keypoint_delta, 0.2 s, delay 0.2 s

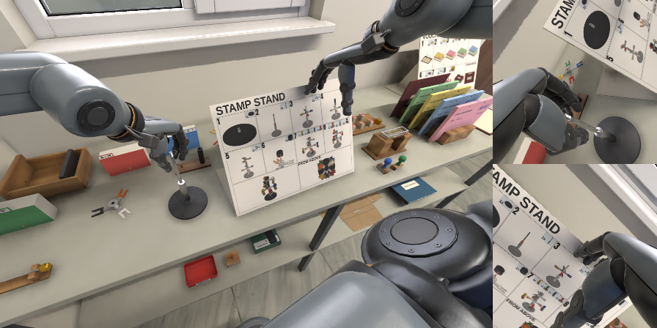R 195 243 457, 0 100 0, -49 0 87, 96, tips 17 -13 122, 29 106 124, 6 107 125, -18 107 121. L -167 330 334, -3 100 -1, -34 -2 -94, 24, tips 17 -27 123, 25 -68 124, 6 -67 124, -13 -40 66. Base. Camera 511, 0 72 70, 100 0 0

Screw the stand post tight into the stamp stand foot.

R500500500 L500501500498499495501499504t500502500i500500501m500500501r500500501 B500500500
